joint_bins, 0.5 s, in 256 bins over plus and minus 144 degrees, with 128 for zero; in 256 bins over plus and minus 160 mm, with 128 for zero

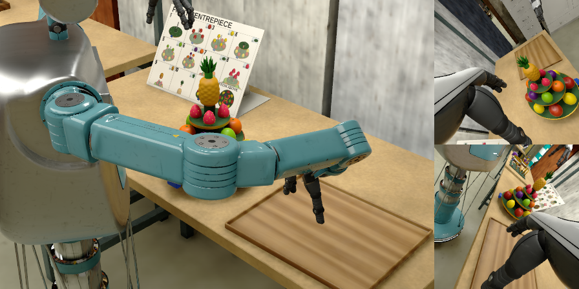R joints 96 53 -100 70 132 -81 -90, 483 -310 1083, -1 0 -100, -21 98 0, 96, tips 15 -12 123, 22 106 124, 4 106 125. L joints 134 93 -96 123 111 -83 -3, 335 351 1264, 0 -1 -100, -78 62 -1, 96, tips 15 12 123, 22 -106 124, 4 -106 126. Torso joints 406. Base. Camera 30 -1367 1897, 21 84 -51, 97 -26 -2

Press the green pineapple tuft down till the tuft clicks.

129 128 128 129 128 128 128 255 128 128 128 128 128 128 128 128 128 128 130 129 126 129 125 125 255 128 128 128 128 128 128 128 128 128 124 128 128 128
